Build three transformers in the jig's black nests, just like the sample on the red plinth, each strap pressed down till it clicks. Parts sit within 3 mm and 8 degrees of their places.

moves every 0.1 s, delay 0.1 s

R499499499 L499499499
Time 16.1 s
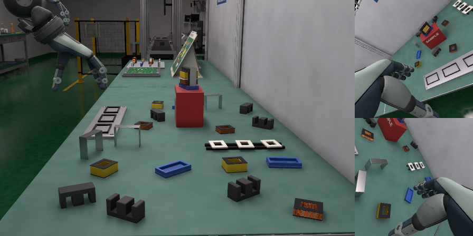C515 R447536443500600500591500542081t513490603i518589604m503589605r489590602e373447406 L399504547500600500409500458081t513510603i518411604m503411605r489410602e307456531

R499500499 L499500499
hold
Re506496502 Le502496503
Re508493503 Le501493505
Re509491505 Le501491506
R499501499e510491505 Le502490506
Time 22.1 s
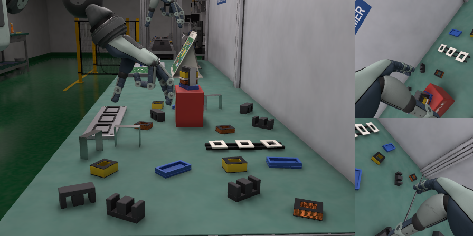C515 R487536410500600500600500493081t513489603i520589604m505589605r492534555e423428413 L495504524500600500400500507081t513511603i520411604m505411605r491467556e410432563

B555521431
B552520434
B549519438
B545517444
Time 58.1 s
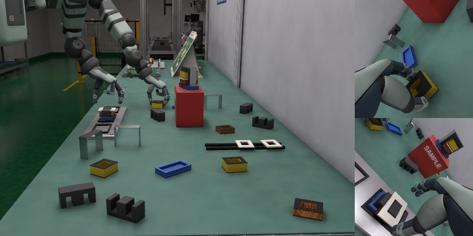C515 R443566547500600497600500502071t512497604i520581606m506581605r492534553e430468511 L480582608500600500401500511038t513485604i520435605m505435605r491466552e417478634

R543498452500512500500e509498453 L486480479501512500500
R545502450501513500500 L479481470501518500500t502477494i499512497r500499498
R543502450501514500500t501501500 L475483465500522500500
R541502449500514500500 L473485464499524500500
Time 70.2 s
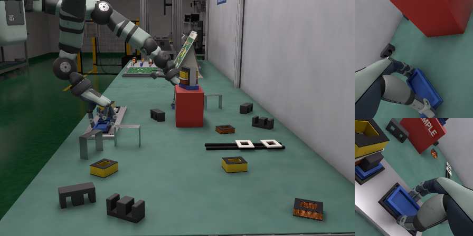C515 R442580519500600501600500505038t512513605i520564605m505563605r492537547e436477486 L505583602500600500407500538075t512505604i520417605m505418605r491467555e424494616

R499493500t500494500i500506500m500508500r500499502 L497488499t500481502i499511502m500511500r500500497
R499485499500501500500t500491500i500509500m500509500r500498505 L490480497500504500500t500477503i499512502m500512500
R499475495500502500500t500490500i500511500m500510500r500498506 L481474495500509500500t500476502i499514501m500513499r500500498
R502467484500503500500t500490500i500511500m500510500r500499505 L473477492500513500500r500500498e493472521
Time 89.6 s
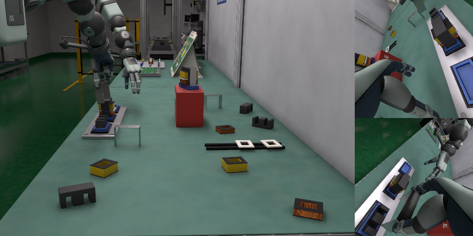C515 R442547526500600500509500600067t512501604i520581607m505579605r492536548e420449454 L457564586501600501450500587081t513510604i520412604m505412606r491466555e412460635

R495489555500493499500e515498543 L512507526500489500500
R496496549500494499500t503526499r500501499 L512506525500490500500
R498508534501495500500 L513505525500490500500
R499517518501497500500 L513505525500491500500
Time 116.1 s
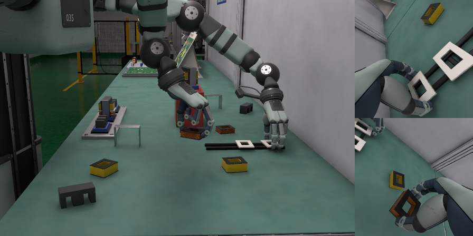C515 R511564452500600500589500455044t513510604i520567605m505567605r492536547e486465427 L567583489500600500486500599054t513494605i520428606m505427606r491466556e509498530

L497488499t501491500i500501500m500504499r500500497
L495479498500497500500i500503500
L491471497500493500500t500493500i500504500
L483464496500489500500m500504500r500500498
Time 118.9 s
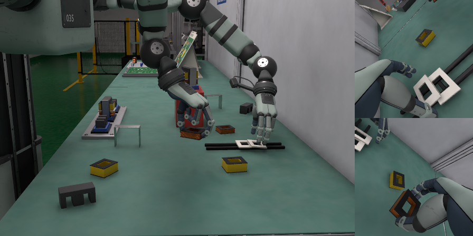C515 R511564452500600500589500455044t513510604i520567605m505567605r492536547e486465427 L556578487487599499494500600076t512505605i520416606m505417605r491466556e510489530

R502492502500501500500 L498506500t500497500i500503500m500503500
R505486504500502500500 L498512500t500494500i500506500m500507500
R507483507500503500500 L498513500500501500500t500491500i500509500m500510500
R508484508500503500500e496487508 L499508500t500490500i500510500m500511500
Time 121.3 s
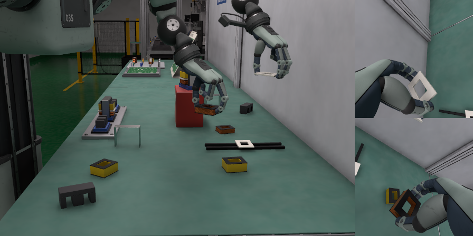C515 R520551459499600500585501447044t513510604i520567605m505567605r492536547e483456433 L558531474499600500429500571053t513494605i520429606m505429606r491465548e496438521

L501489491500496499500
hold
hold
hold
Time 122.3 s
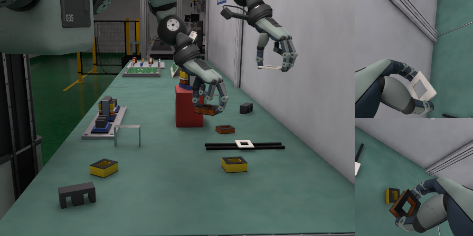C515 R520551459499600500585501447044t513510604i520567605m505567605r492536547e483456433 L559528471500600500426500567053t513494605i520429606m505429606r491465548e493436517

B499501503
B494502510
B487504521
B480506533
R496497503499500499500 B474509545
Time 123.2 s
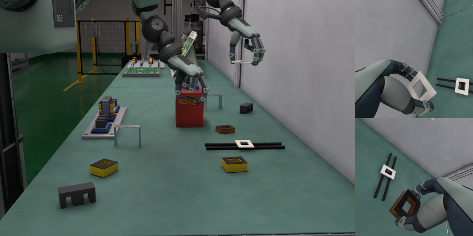C515 R508551487500600500593500464044t513510604i520567605m505567605r492536547e476455455 L545528505500600500415500553053t513494605i520429606m505429606r491465548e471436539

R498499498 B453514579
L498499499 B452514581
B452514581
B453513580
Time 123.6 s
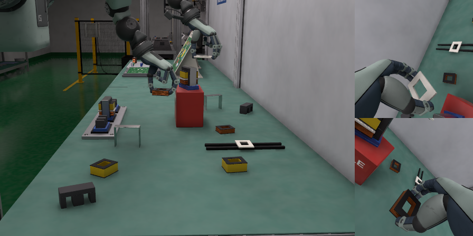C515 R486551518500600499599500485044t513510604i520567605m505567605r492536547e462456480 L517528544500600500405500532053t513494605i520429606m505429606r491465548e438436561

B455513576
Lt501493500m500504499r500499500 B459512570
B462512564
B467510556
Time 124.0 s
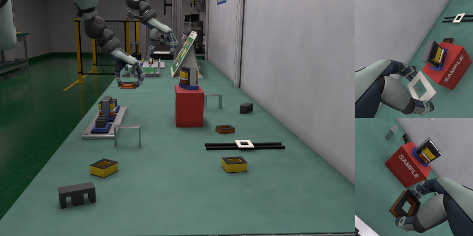C515 R458551543500600499600500508044t513510604i520567605m505567605r492536547e443456500 L483528576500600500401500510053t513494605i520428606m505429605r491465548e402436574

B473509547
B479507536
B486505524
B493502513
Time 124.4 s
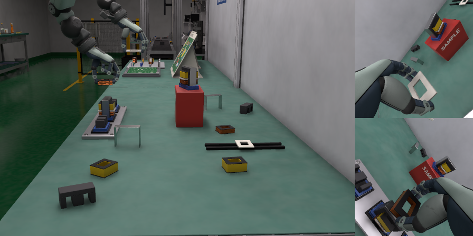C515 R437551555500600499598500522044t513510604i520567605m505567605r492536547e429456511 L457528591501600500400501496053t513494605i520428606m505429605r491464548e378436578

hold
hold
hold
hold
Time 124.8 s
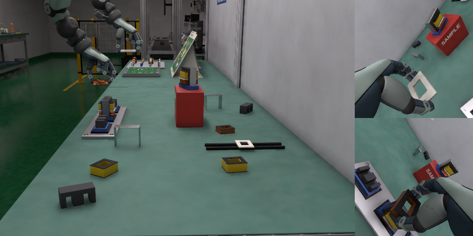C515 R435551557500600500597500524044t513510604i520567605m505567605r492536547e427456512 L454528593500600500400500494053t513494605i520428606m505429605r491464548e374436579

hold
hold
hold
hold
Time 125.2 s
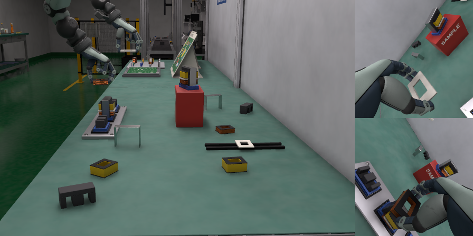C515 R434551557500600500597500524044t513510604i520567605m505567605r492536547e427456513 L453528593500600500400500494053t513494605i520428606m505429605r491464548e374436579

Lt499494500
hold
B501501500
B508507499
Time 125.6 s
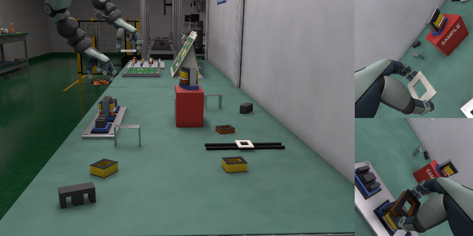C515 R435551557500600500597500524044t513510604i520567605m505567605r492536547e427456513 L454528593500600500400500494053t513494605i520429606m505429605r491464548e374436579

B520516498
B529523497
B530523496
B523518497
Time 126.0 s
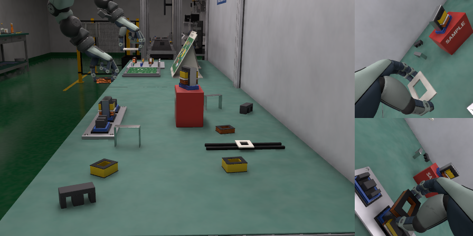C515 R437551563500600500597500523044t513510604i520567605m505567605r492536547e430456520 L457527599501600501400501494053t513494605i520429606m505429605r491464548e378437587

hold
hold
hold
hold
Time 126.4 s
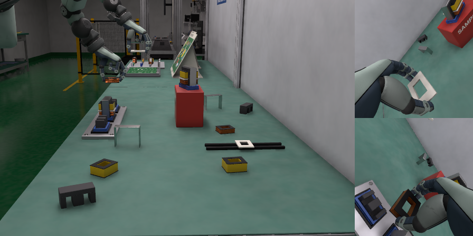C515 R441552573500600499597500523044t513510604i520567605m505567605r492536547e432455527 L460529610500600499400500495053t513494605i520429606m505429605r491464548e380435594

hold
hold
hold
hold
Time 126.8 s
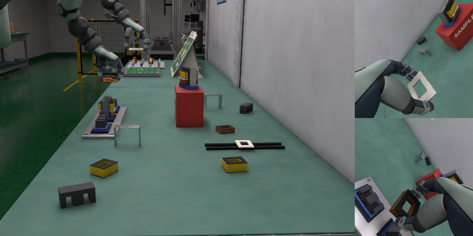C515 R440551571500600500597500523044t513510604i520567605m505567605r492536547e432456527 L460528607500600500400500495053t513494605i520429606m505429605r491464548e380436594

hold
hold
R499500499
R500506506500502500500
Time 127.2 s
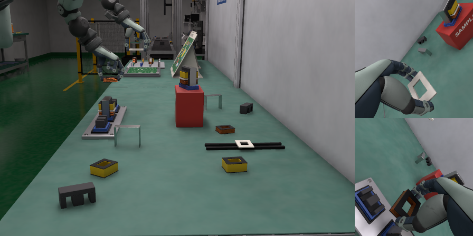C515 R440551571500600500597500523044t513510604i520567605m505567605r492536547e432456527 L460528607500600500400500495053t513494605i520429606m505429605r491464548e380436594

R498514512500505500500
R496523520500510500500t501523496m499488498r500501500
R495530524501512500500e483541524
R496530520501511500500e488544518
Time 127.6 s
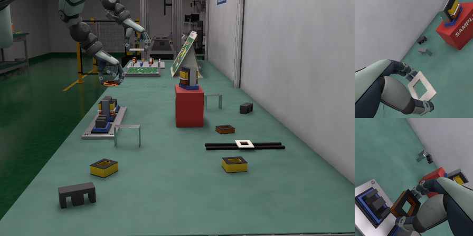C515 R440557576500600499599500515045t513510604i520567605m505567605r492536547e428462532 L460528608500600500400500495053t513494605i520429606m505429605r491464548e380436594

R498525511501507500500e496542510
R500517503500504500500e501530503
R500511499
R500504498
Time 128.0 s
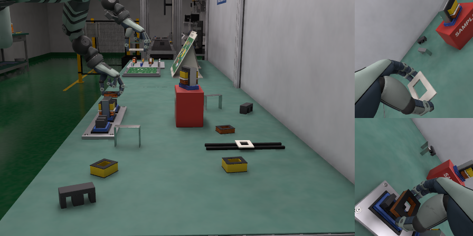C515 R438568582500600500600500504045t513510604i520567605m505567606r492537547e425478537 L460528608500600500400500495053t513494605i520429606m505429605r491464548e380436594

hold
hold
hold
hold
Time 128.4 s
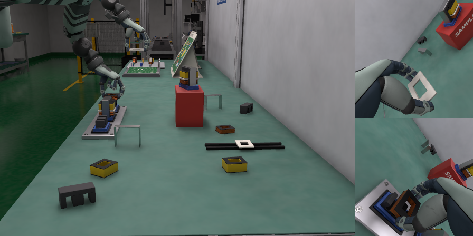C515 R438569582500600500600500504045t513510604i520567605m505567606r492537547e425479537 L460528607500600500400500495053t513494605i520429606m505429605r491464548e380436594

hold
hold
R500499499
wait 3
R500499498
R500500497500499499500
R500501497499498499500
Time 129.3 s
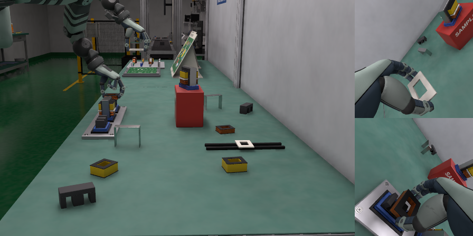C515 R439569582500600500600500504045t513510604i520567605m505567606r492537547e425479537 L460528608500600500400500495053t513494605i520429606m505429605r491464548e380436594

R499503498
R500504498
R500505498t500524495e502509500
R500505498
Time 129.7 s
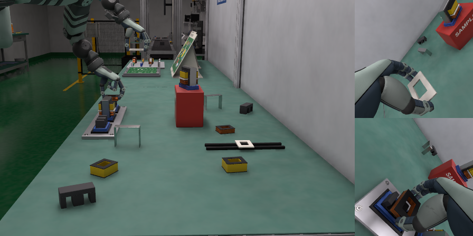C515 R439571582501600499600499506045t513510604i520567605m505567606r492537547e425480537 L460528608500600500400500495053t513494605i520429606m505429605r491464548e380436594

R499505498
R499505498
R499505499
R500504499 Lt501494500i499503500
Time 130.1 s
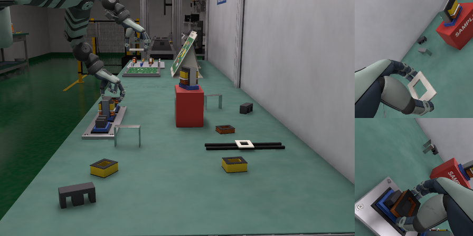C515 R439573582501600499600500505044t513510604i520567605m505567606r492537547e425483537 L460528608500600500400500495053t513494605i520429606m505429605r491464548e380436594

R500504498e502510499
R500505498e501508499
R500505498e501508499
R500503499
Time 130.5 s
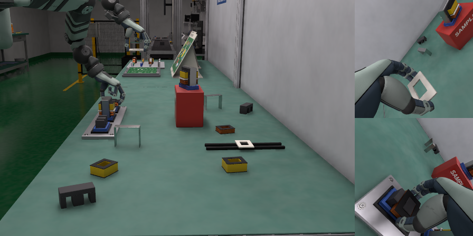C515 R439576582501600498600500505044t512510604i520567605m505567606r492537547e425485537 L460528608500600500400500495053t513494605i519429606m505429605r491464548e380436594

hold
hold
R499500499t501518498i500491499m500491498
R499501499t500506500i500497500m500497500
Rt500499500i500501500m500501500 Lt499493500
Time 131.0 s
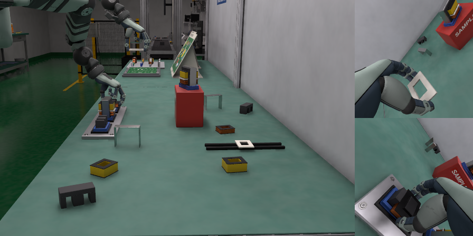C515 R439577582501600499600499505045t512509604i520567605m505567606r492537547e425487537 L460528607500600500400500495053t513494605i519429606m505429605r491464548e380436594

hold
R499500498i500501500m500501500
R499498498t500499500i500501500m500501500
R499495498t500497500i500503500m500503500
R500491499t500494500i500507500m500506500r500499502 L499499498
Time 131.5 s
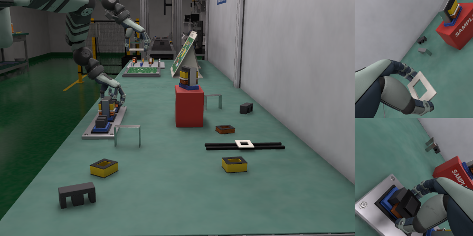C515 R439577582501600499600500505049t512508604i520569605m505569606r492537547e425487537 L460528608500600500400500495053t513494605i519429606m505429605r491464548e380436594

R500482499t500492500i500509500m500508500r500498505
R501473497t501492500i500510500m500509499r500498506e505478497 L499500497e502503501
R506464490i500506500r500498505e508462493 L496506493
R513462479500499501500r500499504e513453487 L492512489
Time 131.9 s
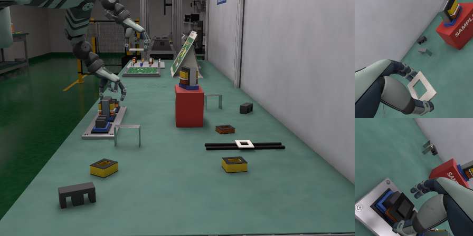C515 R439570582501600499600499506065t512500604i520578605m505577606r492535551e427481536 L460528607500600500400500495053t513494605i519429606m505429605r491464548e380436594

R523472464e520455478 L489515485
R531485453500499500500r500500502 L489515484
R535496449t500501500 L490515485
R537501449500499500500 L490516486
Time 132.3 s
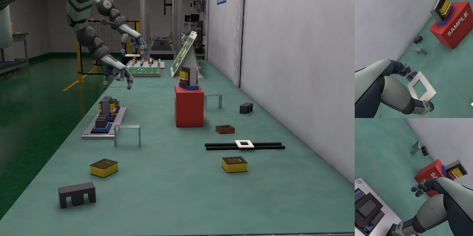C515 R448559569500600499600500507071t513497604i520581605m505581605r492534555e435464528 L456534603500600500400500495053t513494605i519429606m505429605r491464548e381436593

R537503448 L489516486
R537503448500498500500 L488516486
R536502447 L487515485
R536501448500499500500e526497445 L487516485
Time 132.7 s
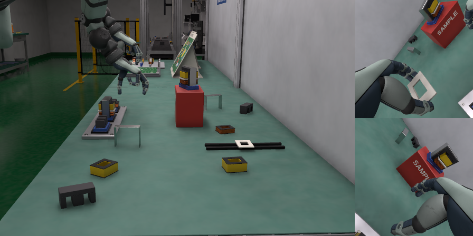C515 R464560548500600499600500509070t513498604i520581605m505581605r492534555e448459511 L452541597500600500400500495053t513494605i519429606m505429605r491464548e382438592

R535501449500499500500 L488516486
R535503449500498500500 L488516487
R536502450 L488516487
R536502450500498500500 L488516487500501500500
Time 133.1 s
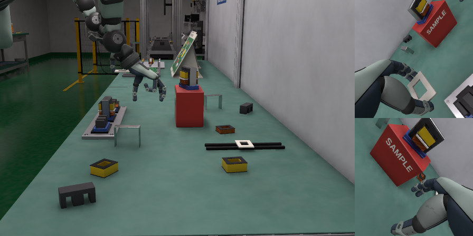C515 R479561527500600499599500511070t513498604i520581605m505581605r492534555e458458487 L447548591500600500400500495053t513494605i519429606m505429605r491464548e385440591

R536501449 L488517488
R537502449500498500500 L488518489
R536502450e495509448 L488519489
R536503450500498500500 L489519490
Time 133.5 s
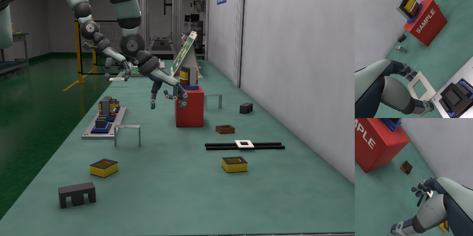C515 R495562506500600499599500513070t513498604i520581605m505581605r492534555e459458462 L443555586500600500400500496053t513494605i519429606m505429605r491464548e388443590

R535504450 L490520491t499494500i501502500
R535504449500498500500 L491520493
R534502449 L493521495
R534501449500498499500 L496521497
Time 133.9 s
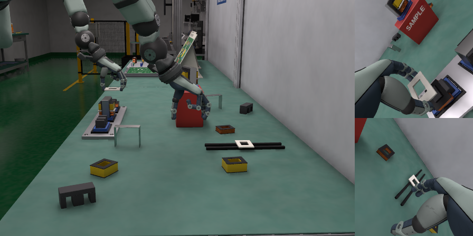C515 R511564485499600500599501515070t513498604i520581605m505581605r492534555e456462445 L439564582500600500400500496053t512494605i520429606m505429605r491464548e392449590

R534502450 L498516499
R534504450 L498510500
R531508453500499500500
R526513458 L499501501
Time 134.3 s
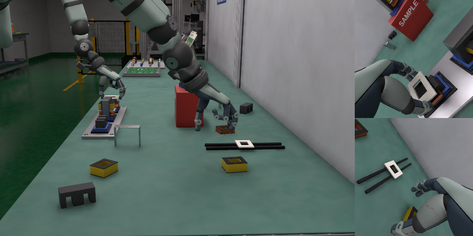C515 R526566463500600500599500517070t513498604i520581605m505581605r492534555e454468439 L438571581500600500400500496053t512494605i520429606m505429605r491464548e394455591

R519518469500499499500 Lt501493500
R511521481
R504518493
R499512499
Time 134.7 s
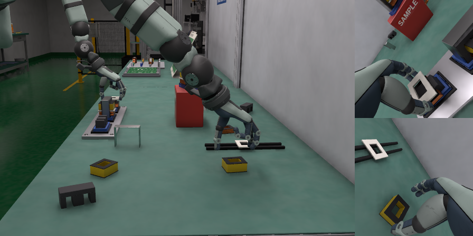C515 R535573450500600500598500519070t513498604i520581605m505581605r492534555e457479442 L439571581500600500400500496053t512494605i520429606m505429605r491464548e394456591

R498505501
R498501501 L498499500
hold
hold
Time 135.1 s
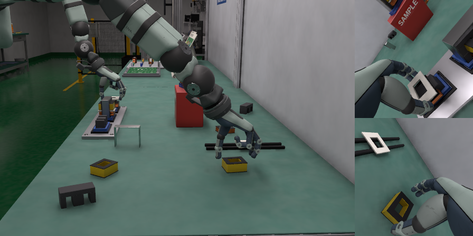C515 R536577449500600500598500519070t513498604i520581605m505581605r492534555e457482443 L438571581500600500400500496053t512494605i520429606m505429605r491464548e394456591

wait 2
R497498501 L498500501
R497497502 L498500502
R497497501 L498499502
hold
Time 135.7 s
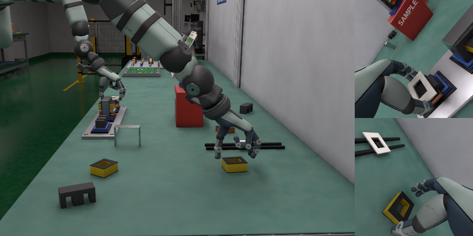C515 R535577450500600500598500519070t513498604i520581605m505581605r492534555e457482443 L438571581500600500400500496053t513494605i520429606m505429605r491464548e394456591

hold
hold
L499501501499501500500
L499502502497502500500
L499503502496501500500
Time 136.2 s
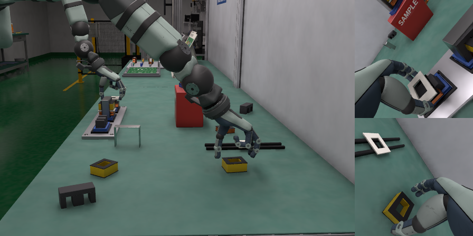C515 R535577450500600500598500519070t513498604i520581605m505581605r492534555e457482443 L438571582500600500400500496053t513494605i520429606m505429605r491464548e394456591

L499504501
L499504500
L499504500t502493500i499502500m500503500
L498504500
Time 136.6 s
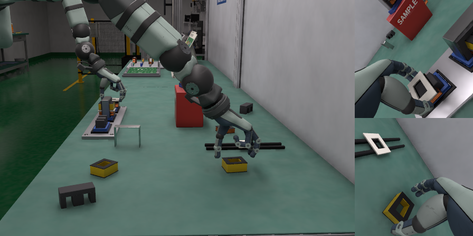C515 R535577450500600500598500519070t513498604i520581605m505581605r492534555e457482443 L439573582500600496400500497053t513494605i520429606m505429605r491464548e394458594

L498503500
L498502500
Lt500494500m500504500
hold
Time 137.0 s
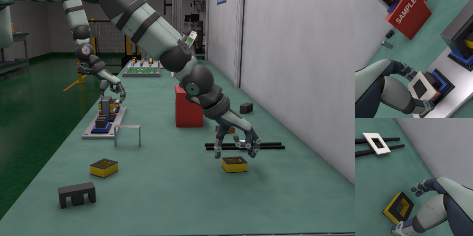C515 R535577450500600500598500519070t513498604i520581605m505581605r492534555e457482443 L439574582500600496400500497053t514494605i519428606m505429605r491464548e394459594

hold
R498506501t500503500i500498500m500497500 L499500500t499496500m500503500
R499514501t500506500i500494500m500494500 L499501500t500499500i500501500m500501500
R499514501t500509500i500491500m500491500 Lt500501500i500499500m500499500
